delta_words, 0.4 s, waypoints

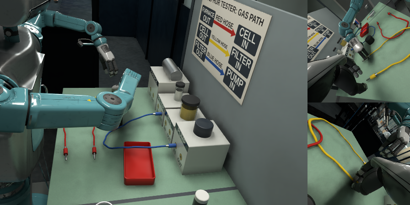R -89 638 1023, 11 99 13, -53 -5 84, 8, tips 15 33 124, 21 55 125, 4 57 125. L -161 548 1165, 15 99 8, -70 5 72, 29, tips 15 -25 124, 21 -68 126, 4 -69 125. Base. Camera 656, 6 51 86, 99 -11 0

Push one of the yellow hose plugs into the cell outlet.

R left 3 up 22 near 1 tipaway 0 close 8t502512497i499492497m501496499 L right 0 open 1t500500500i500500500m500499500 B500500500
